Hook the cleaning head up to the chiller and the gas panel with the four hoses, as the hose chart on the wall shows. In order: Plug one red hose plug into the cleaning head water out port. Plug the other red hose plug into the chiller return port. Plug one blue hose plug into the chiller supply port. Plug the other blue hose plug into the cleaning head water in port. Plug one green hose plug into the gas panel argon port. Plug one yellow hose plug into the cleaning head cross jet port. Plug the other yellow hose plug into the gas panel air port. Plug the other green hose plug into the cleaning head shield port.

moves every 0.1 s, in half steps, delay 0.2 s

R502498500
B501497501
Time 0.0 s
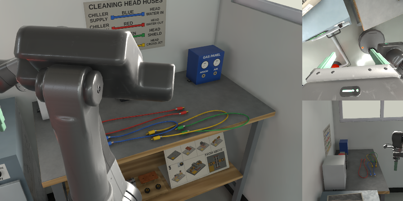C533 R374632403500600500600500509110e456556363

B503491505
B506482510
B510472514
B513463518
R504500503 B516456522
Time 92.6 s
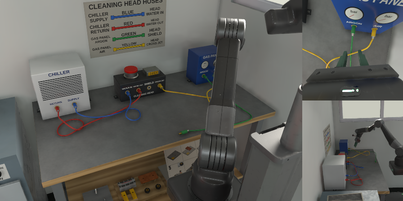C533 R591679578477593529578500562033e572584485

R440500399498462502500
R439500401498464500500
R438500399498464500500
R440502399498462500500
R440504399500462500500
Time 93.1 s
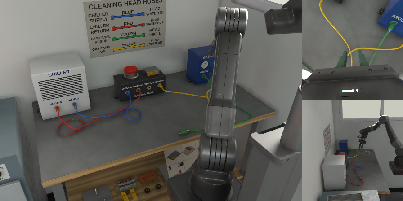C533 R576679551469593520553499585033e566571469

R440506399500462502500
R440506399498464502500
R442508399498464500500
R442510399500464500500
R444514400500464500500
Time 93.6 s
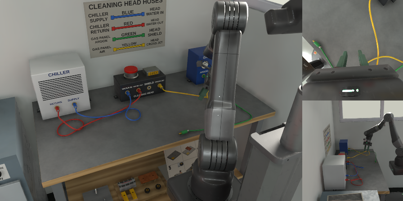C533 R560680524464593508521500598033e560563455

R445516402498462500500
R449520405498462502500
R455522414498464502500
R465522428500468500500
R472518444500472500500
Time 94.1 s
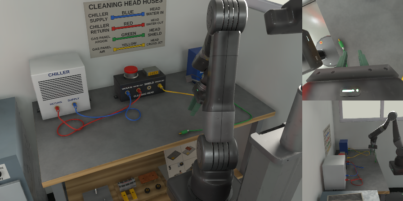C533 R546685497463593495486500599033e555558443

R481514460500480500500
R489510473500486500500
R494504487
hold
hold
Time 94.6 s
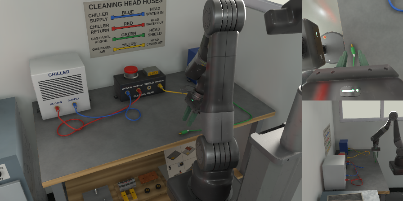C533 R540689486465593488467500594033e552557441

hold
hold
R500502500
hold
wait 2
R500520500500488500500
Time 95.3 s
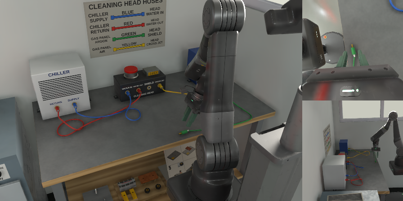C533 R540689486465593488467500594033e552558441

R498538502498480500500
R498546502498480500500
R498544500500486500500
R500538500
R500528500
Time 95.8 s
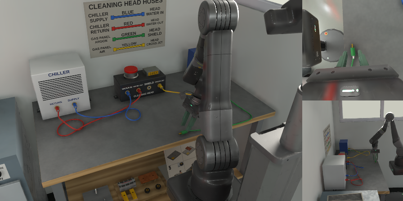C533 R540697486467593482455501589033e550561450

R500516498
R500508498
hold
hold
R500500498502500500466
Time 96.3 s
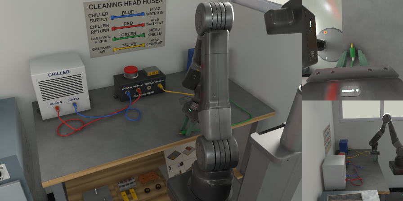C533 R540703486467593482454501589033e549564458

hold
hold
hold
hold
hold
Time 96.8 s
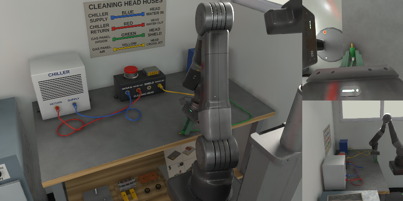C533 R540703486467593483454500589015e549564458

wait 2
R498484500
R497468504500502500500
R494450511500512500500
R487440524500526500500
R483440537500532500500
R479448545500534502500
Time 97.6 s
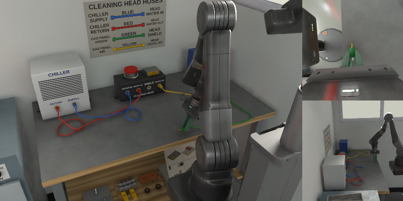C533 R539697488466593484457500591014e550561451

R475458554500536502500
R472464560500538500500
R472470564500536500500
R472476564500536500500
R471482566500536500500
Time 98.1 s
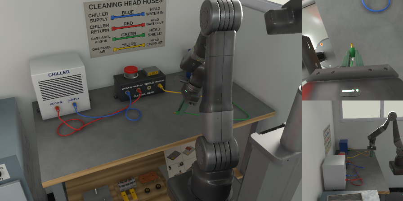C533 R533684501463593496489500599014e550558443

R471484566502536500500
R471486566502536500500
R471488566500536500500
R471490568500536500500
R469490567502536500500
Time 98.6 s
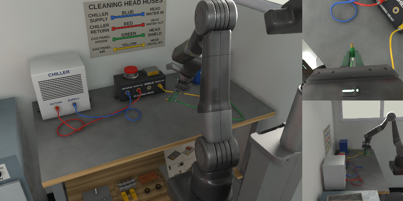C533 R525679519464593508523500597014e547560447

R469490565502536500500
R468490563502536500500
R464496560502536500500
R461504556500536500500
R461524535500538500500
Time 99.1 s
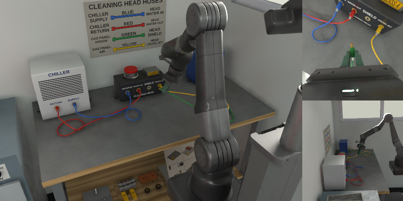C533 R517677538469593520554500584014e542563454

R464544518502538500500
R470554517502536500500
R480554529502534500500
R485540538500532500500
R487524536500530500500
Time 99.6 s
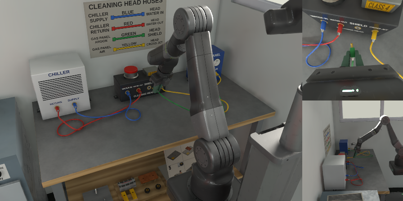C533 R507685547477593529579500561014e533569462

R491512527502522500500
R493504515502514500500
R497500506
hold
hold
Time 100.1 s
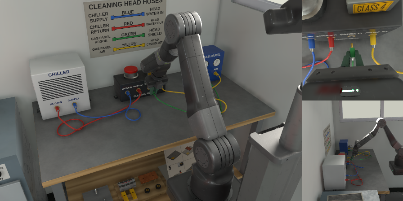C533 R503692556485593534591500541014e527575469

hold
R500498498500502500500
hold
hold
R499498504498500500500
R498498510496500499500
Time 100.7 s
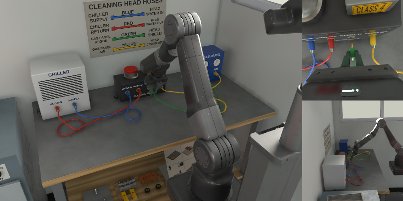C533 R503692556485593534592500540014e527575469

R495498513
R493498513
R493498513
R496498509
R496498511
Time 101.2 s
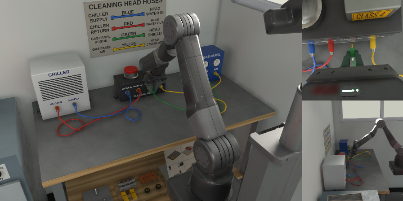C533 R502692559486593533592500540014e526576471

R493498513
R493500515
R492500519
R492500519
R490502520
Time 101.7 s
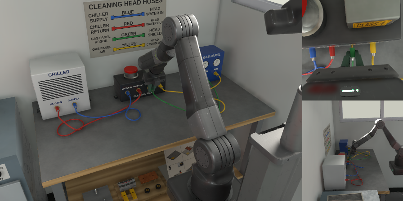C533 R501692562486593533592500540014e525578473

R490502520
R493502513
R499500504
R503500494
R503500493
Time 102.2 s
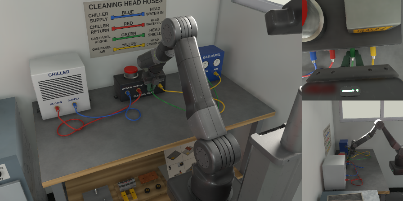C533 R500692564486594532592500540014e525579475

hold
hold
R501500496498500500519
R500500498
hold
hold
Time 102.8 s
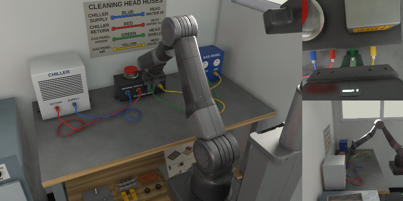C533 R500692564485593533592500540014e525578474

hold
hold
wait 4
R503496496
hold
R500498498
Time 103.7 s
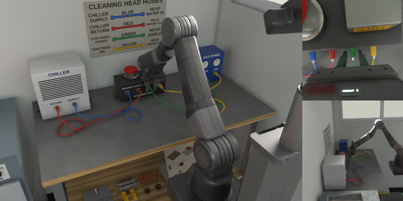C533 R500692564486594532592500540033e525579474

hold
hold
R503484493
R507470485
R514456468
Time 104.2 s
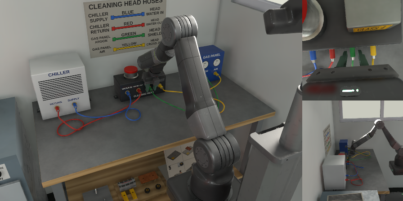C533 R500692563486594532592500540033e525579474

R519450453500500500540
R523450441500500500540
R526458436500500500540
R527464432500500500540
R528466430500500500540
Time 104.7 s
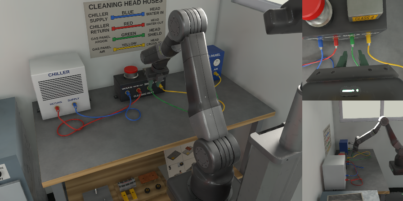C533 R505680552486593533592500540037e530570463

R528470428500500500540
R530474426
R530476426
R530478426
R526482438
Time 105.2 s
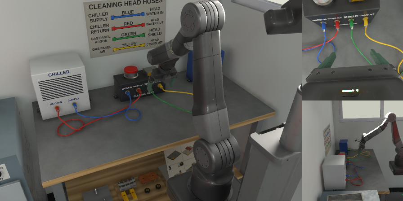C533 R513672533485593533592500540110e538560445

R520486451
R512492468
R508494481
R504498491
hold
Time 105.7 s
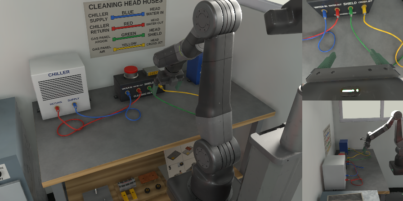C533 R518668520485593533592500540110e545556431

hold
hold
hold
hold
hold
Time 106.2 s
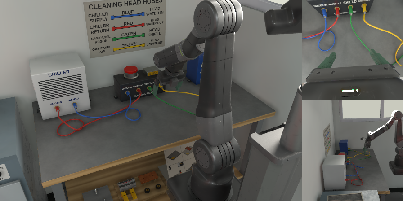C533 R518668519485593533592500540110e545555430

hold
hold
hold
hold
hold
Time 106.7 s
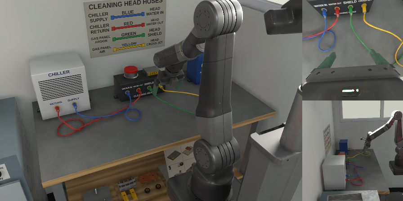C533 R518668519485593533592500540110e545555430

done
